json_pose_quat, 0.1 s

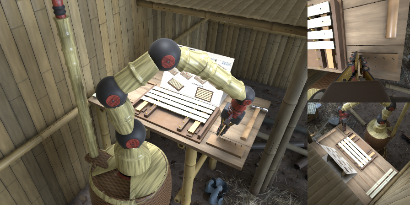R 404 -277 844, 10 25 -96, 0 -97 -25, 2. Base. Camera -522 -485 1713, 66 44 -61, 54 -84 -2
{"arm": {"position": [0.404, -0.277, 0.844], "rotation": [0.128, -0.991, 0.006, -0.049], "gripper": 0.002}, "base": [0.000, 0.000, 0.000]}

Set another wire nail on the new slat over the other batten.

{"arm": {"position": [0.408, -0.268, 0.877], "rotation": [0.122, -0.991, 0.006, -0.047], "gripper": 0.000}}
